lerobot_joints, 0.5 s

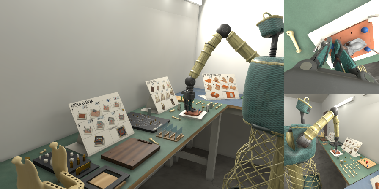R joints 136 -12 29 111 -27 -28 84, 605 91 927, -1 -1 -100, -51 -86 1, 10. Torso joints 682. Base. Camera -273 1917 1487, 58 -78 -22, -79 -61 4
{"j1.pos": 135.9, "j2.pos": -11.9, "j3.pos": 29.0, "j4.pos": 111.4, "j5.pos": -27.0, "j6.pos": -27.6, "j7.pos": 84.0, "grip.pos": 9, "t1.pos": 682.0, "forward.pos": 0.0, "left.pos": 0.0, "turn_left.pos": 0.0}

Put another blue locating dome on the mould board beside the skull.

{"j1.pos": 135.1, "j2.pos": -12.4, "j3.pos": 28.5, "j4.pos": 111.2, "j5.pos": -27.0, "j6.pos": -26.8, "j7.pos": 84.0, "grip.pos": 0, "t1.pos": 682.0, "forward.pos": 0.0, "left.pos": 0.0, "turn_left.pos": 0.0}
